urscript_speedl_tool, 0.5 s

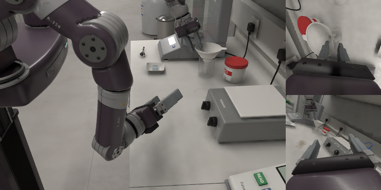R 55 432 639, 69 -11 72, 52 -61 -60, 94. L 222 468 1090, 43 89 -16, -84 46 29, 30. Camera 598, -2 55 84, 100 3 0

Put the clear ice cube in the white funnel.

speedl(in_tool([0.000, 0.000, 0.000, 0.00, 0.00, 0.00]), a=5) # right
rq_move(0) # right
speedl(in_tool([0.008, 0.058, -0.095, -0.14, -0.03, -0.12]), a=5) # left
rq_move(119) # left
